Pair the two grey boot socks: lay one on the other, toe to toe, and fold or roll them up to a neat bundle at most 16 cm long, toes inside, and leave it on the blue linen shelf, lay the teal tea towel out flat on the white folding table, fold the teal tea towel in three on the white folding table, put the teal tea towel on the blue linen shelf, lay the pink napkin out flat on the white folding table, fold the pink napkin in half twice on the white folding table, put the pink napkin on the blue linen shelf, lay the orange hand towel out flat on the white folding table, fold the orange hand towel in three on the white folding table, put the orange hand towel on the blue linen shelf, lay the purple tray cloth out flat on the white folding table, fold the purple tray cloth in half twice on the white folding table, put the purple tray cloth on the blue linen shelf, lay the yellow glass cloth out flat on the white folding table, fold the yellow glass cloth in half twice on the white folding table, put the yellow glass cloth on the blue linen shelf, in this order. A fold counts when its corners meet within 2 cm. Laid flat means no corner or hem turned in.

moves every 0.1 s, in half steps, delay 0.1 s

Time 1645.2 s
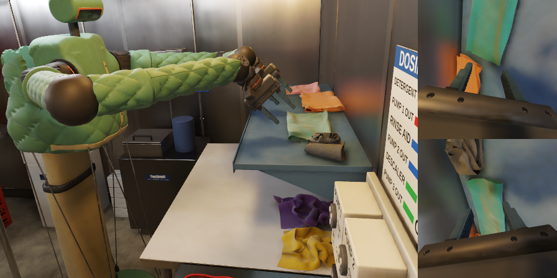C520 R555575510567574492427567509058e417532438 L567576572565573480430568521058e512554707

R510478485502500523500 L520478504506502521500
R509478489503500521500 L519480503504502520500
R506484492503500515500 L513486503504500517500
R505488494502500510504 L507490504504500511504
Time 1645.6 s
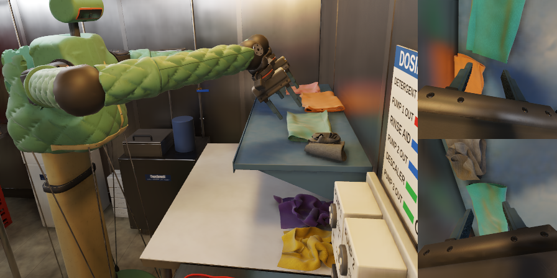C520 R558572507554584494417554510058e421528441 L572572573552584483420555524058e513550703

hold
L499496502500500500497
R496498502500500500497
hold
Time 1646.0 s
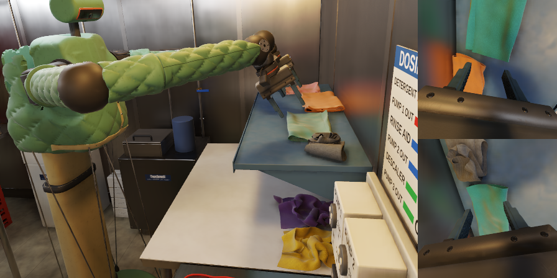C520 R559571506550586495414550510062e422527442 L574571573548586485417550525062e514549701

hold
hold
hold
hold
hold
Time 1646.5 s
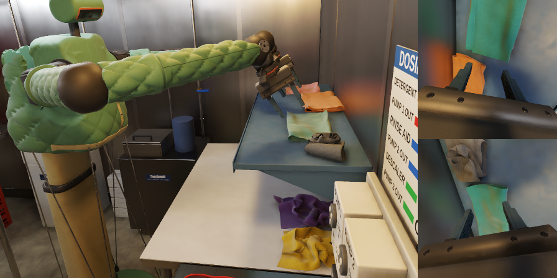C520 R559571505550587495414550511060e422527442 L574571573548586485417550525059e514549701

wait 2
L497494503
hold
L497496503
L497498503
hold
R497496503498500499497 L497498503500500500497
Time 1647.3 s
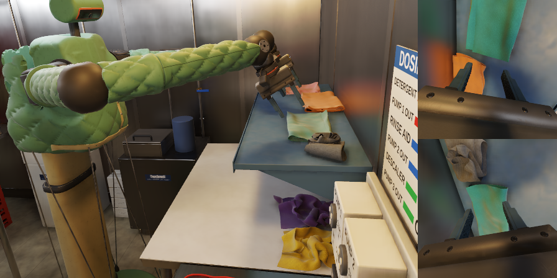C520 R559571505550586495414550511060e422527442 L574571573548586485417550525059e514549701

R500496506498498499500 L495496503
R507498511498496499489e521502515 L492498503500502497491
R510502519498492496500 L489498504498506496500e500502500
R515502529500490494489 L485500505498508496489
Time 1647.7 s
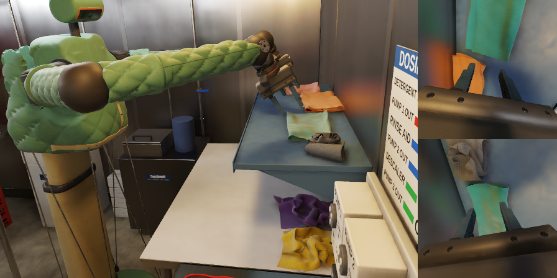C520 R560571506551586495414551509049e423527443 L573571573549586484418551526049e514550702

R521504534500488494500 L481500507498510496500
R527504536498488493490 L479504506498510496490
R530504539498486493500 L482504506498510493500
R530504542499486492493 L482504506498512493492
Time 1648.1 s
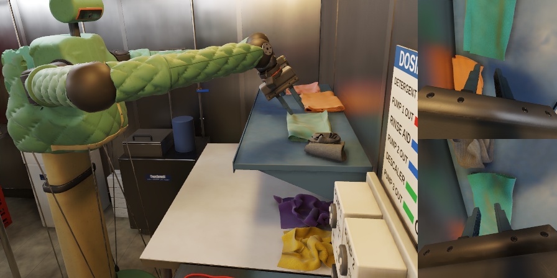C520 R565572513555584499416555501028e426528445 L570572574550584480422554531028e513550706

R530506539501486493500 L482504503497512495500
R530506539500486494494 L485502503497510495495
R533508536501488496500 L487504500497510495500
R538510538501490496495 L487504497497508495495
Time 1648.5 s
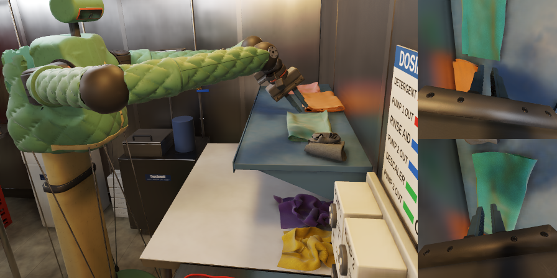C520 R572574521558581504419558492015e432531450 L567574575552581474427558536015e511552710

R549512542500490497500 L487506491497508495500
R553514543500488497500 L488508487497508495500
R555512544500488497500 L487510484497510495500
R555510544500490497491 L487510481497510495491
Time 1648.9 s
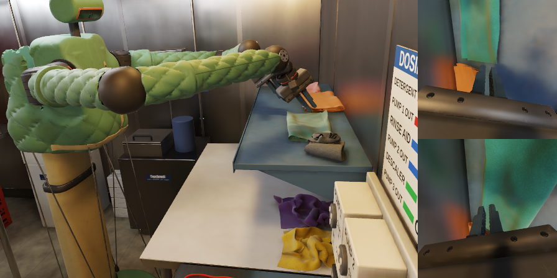C520 R583578530559580510421560486009e441534457 L565575573554578469432562539009e510554712

R549510542500492497500e556520561 L487510484497508495500
R543516536501492498500 L486510486497506495500
R533514529501492498500 L486510486497506495500
R526514519500494497500 L489514488497506497500
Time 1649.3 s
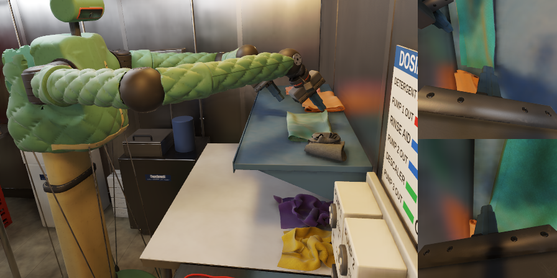C520 R594581539559580514423561480000e450536467 L563578570555576464437565541000e510556712

R514512512500496497500 L493516489498504499500
R506516505501496498500 L497518492498502499500
R503514505 L498520493500504497500
R502514507500498500500 L497522495
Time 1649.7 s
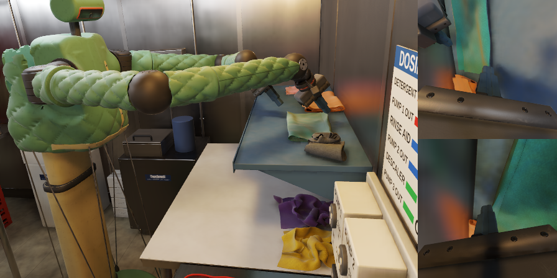C520 R599585542559579517424561477000e453539471 L562583568555574461439567542000e510559712

R502514507500498500500 L498522496498502499500
R502514504500498500500 L498520499
R500508503 L498516499500502500500
R499504502 L498510496
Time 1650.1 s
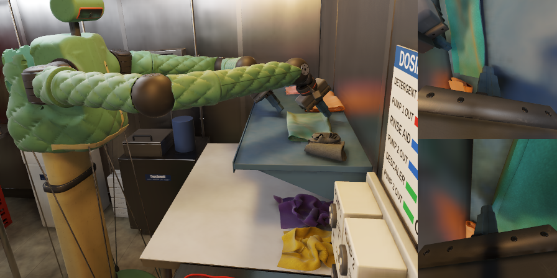C520 R600589544559579518425561476000e455541473 L562588567555573460440568543000e509562713

L497504495
hold
hold
hold
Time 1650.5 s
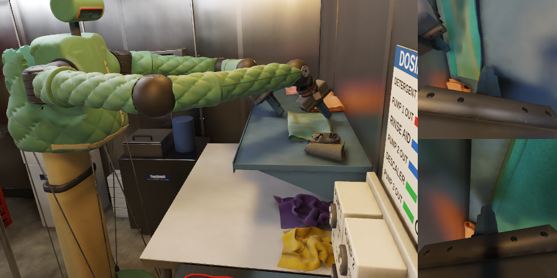C520 R600590544559579518425561476000e455542473 L563590567554574459441568544000e509563712

hold
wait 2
R495496496 L495498496
hold
hold
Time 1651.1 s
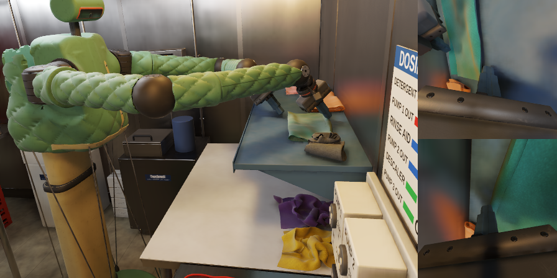C520 R600590544559579518425561476000e455542473 L563590567554574459441568544000e509563712

L497496497
hold
R496498499
R496500499
R496502499
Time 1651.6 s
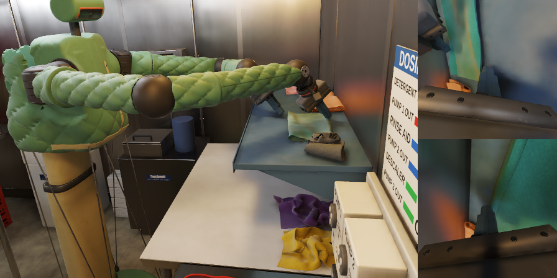C520 R600590544559579518425561476000e455542473 L563590566554574459441568544000e509563712

R496502499
R496502499
R497502497
hold
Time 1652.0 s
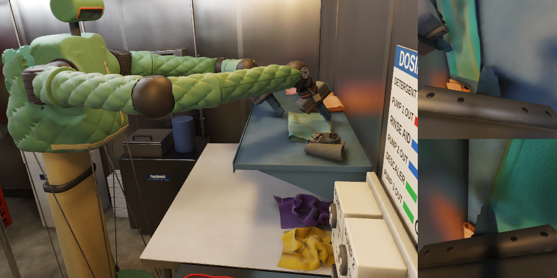C520 R600591544559579518425561476000e455543473 L563590566554574459441568544000e509563712

R496498499
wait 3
R496498499
R496500499
R497502500
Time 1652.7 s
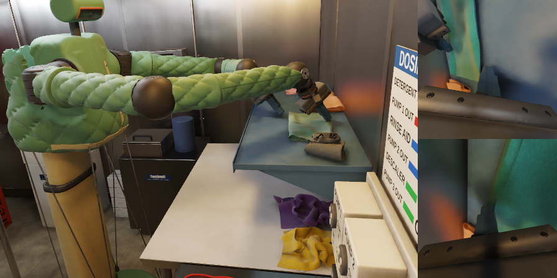C520 R600592544559579518425561476000e455543473 L563590566554574459441568544000e509563712

R498502499
R496502499
R496502499
hold
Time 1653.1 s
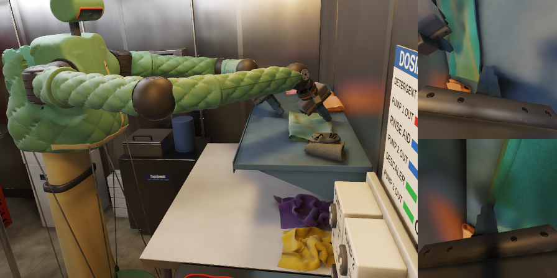C520 R600593544559579518425561476000e455543473 L563590566554574459441568544000e509563712

hold
hold
R497504497
hold
R496502499
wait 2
L500496497
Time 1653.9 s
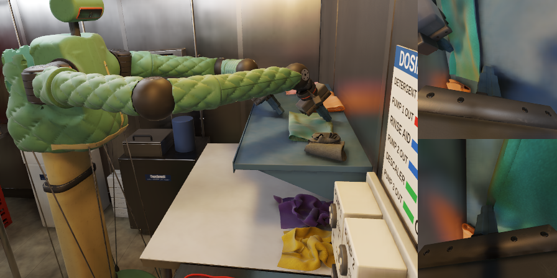C520 R600593544559579518425562476000e455544473 L563590566554574459441568544000e509563712

L502496494498500499500
L505498494
L505500494500502497500
L506498492
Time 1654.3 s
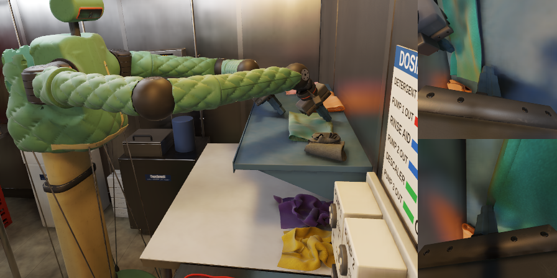C520 R600593544559579518425562476000e455544473 L564590566555573459441568543000e509564711

L509498492500500500500
L511496493
L510496495
L508496497
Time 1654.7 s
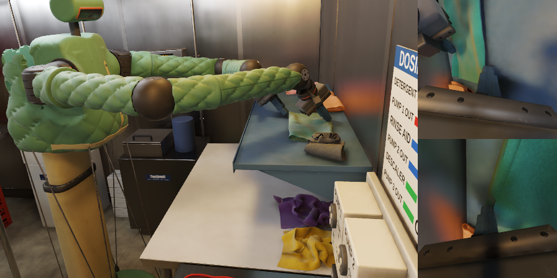C520 R600593544559579518425562476000e455544473 L567590564555573459442569543000e510564710

L507496495
L505496497
L503498497
L500498497
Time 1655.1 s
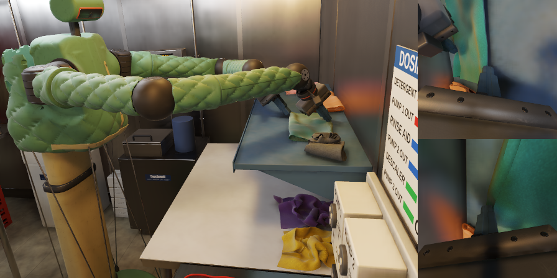C520 R600593544559579518425562476000e455544473 L569590564555573459442569544000e510564709

hold
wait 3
L498498499498502499500
L504498498498504496500
L508498499495506493500
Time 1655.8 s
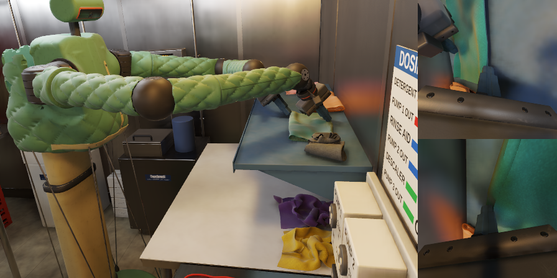C520 R600593544559579518425562476000e455544473 L569590564555572458442569544000e510564709

L511496499494506492500
L513496500494506492500
L513496500492508491500
L508498499494508492500
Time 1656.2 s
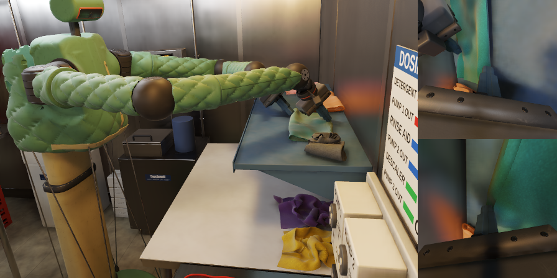C520 R600593544559579518425562476000e455544473 L572591564557568453448574543000e509566712

L504498498497504495500
L503496497497502497500
hold
hold
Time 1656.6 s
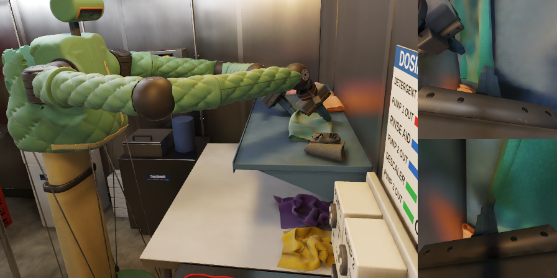C520 R600593544559579518425562476000e455544473 L574591564557564448452577542000e508567713

hold
L492496501502498501500
L486496501
L480496502503496503500e506494487
L475496502505494504500
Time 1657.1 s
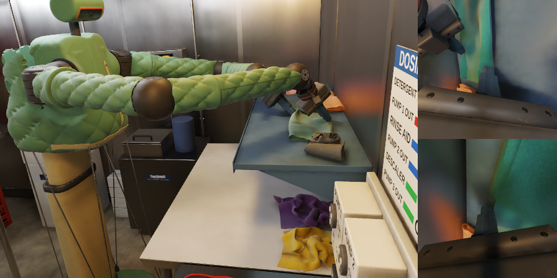C520 R600593544559579518425562476000e455544473 L573590564557564449452577542000e508567714

L473492501506494505500
L473492504506494505500
L472490505505494507500
L469490508506492508500
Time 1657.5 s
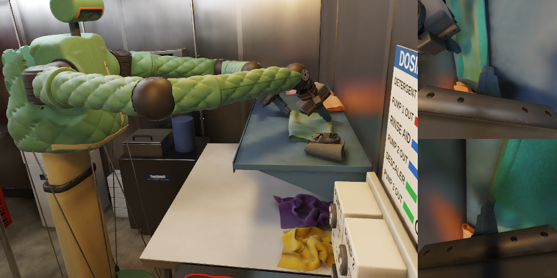C520 R600593544559579518425562476000e455544473 L568590565557568454447573543000e509565713

L474490509508490509500
L478490510508490509500
L485482511508490512500
L493474515510488513500
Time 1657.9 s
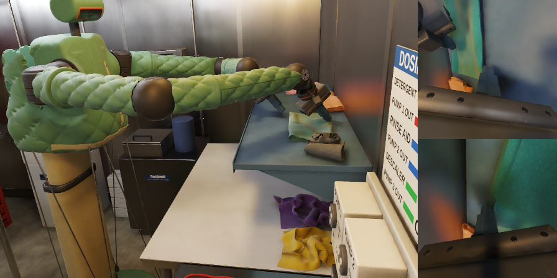C520 R600593544559579518425562476000e455544473 L563588568555574461440568542000e509562712

L499466520510484516500
L502464523511484518500
L500468518510488513500
L498478512505492510500
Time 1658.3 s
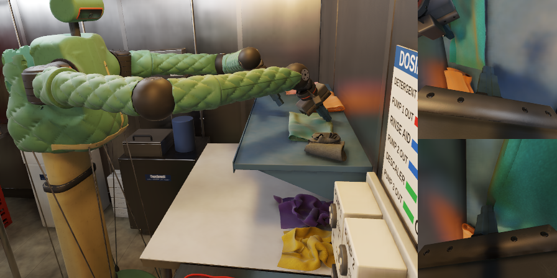C520 R600593544559579518425562476000e455544473 L563582572550582472428557540000e511557710

L498486506
hold
hold
hold
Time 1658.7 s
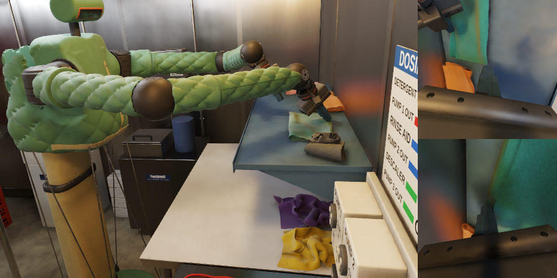C520 R600593544559579518425562476000e455544473 L563579574547585476424553538000e511554709

hold
hold
L497498497
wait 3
R494488495 L500492500500498503514
R490474494 L502488504499496507516
R484458491 L500486506498494509500
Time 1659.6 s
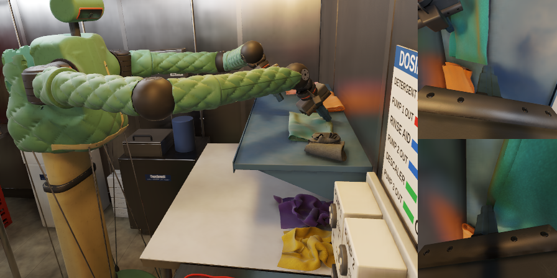C520 R600592543559579518425561476000e455543473 L564579574546585476424552538000e511554709

R478452489500502500500 L499488504497494510513
R469458481500504500500 L499490502495496512500
R462466473500506500500 L500494497497496513509
R456476462502508501500 L502496494498496512500
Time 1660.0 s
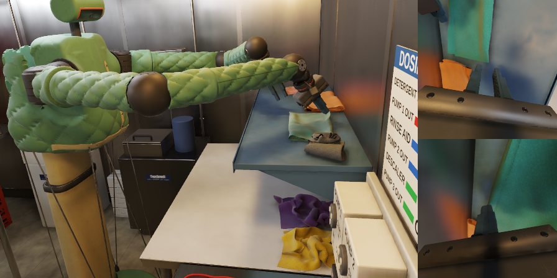C520 R596584541559579517424561477000e452539469 L565577575541588475418547533024e511554709

R450480457502510501500 L504496493497496513509
R444482452500510500500 L508496494498498514500
R441480452500510500500 L508494494498498514508
R441480455500510500500 L510494495498498514500
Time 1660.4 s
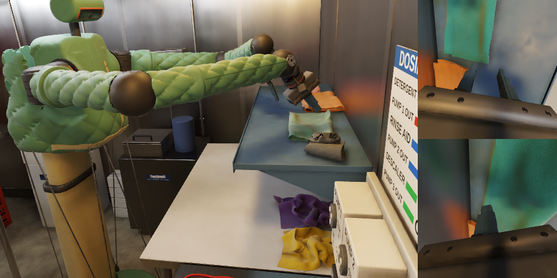C520 R586580532560579513423561483000e443536459 L567577574532591475413539531042e512555706

R441482458500510500500 L514496496497498516509e508502470
R442484461499508502500 L521498491497496519500
R440486465500508503500 L526500485497496521509
R439484464500510503500e468494476 L535506477498498524500
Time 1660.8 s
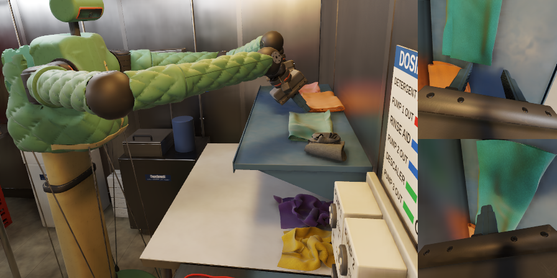C520 R574576523561579508422561488000e432534449 L570577573521594474408528528059e513554702

R437482462499510504500 L542508473498498524505
R441484468499506504500 L536510470498500524500
R450490476502504504500 L526510475500500521500
R462492483500504503500 L514518486501502517500
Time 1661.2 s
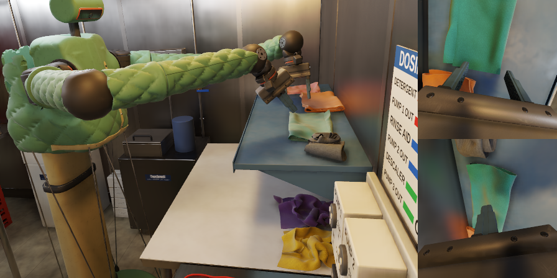C520 R561574515559580504420560493000e422531442 L579579567503596472404511527073e516556690

R471494488 L503522497501502511500
R480494496 L499524504502502507500
R486494501 L499520507502502504500e502506473
R492496501 L499512504
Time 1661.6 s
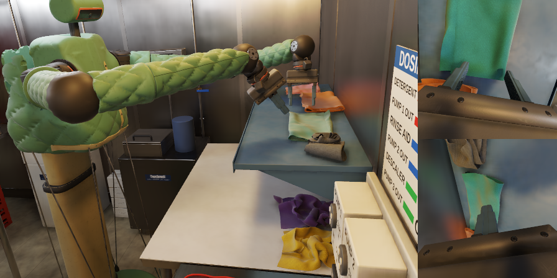C520 R555573511559581503419559495000e417531438 L581584565493596474404501528073e516558684

hold
hold
hold
hold
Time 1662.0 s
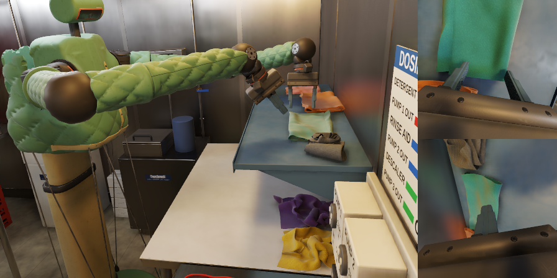C520 R554573511558581503419559495000e416531438 L581586565492596474404500529073e516558684

R498496506 L498496506
R499496507 L498496509
R501496508 L498496509
R499496507
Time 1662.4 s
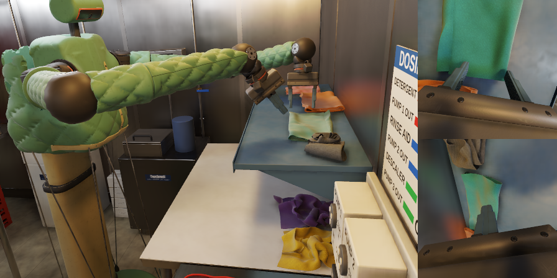C520 R554573511558581503419558495000e416531438 L581586565492596474404500529073e516558684

hold
hold
L499496502500500500505
R504498501 L500496503
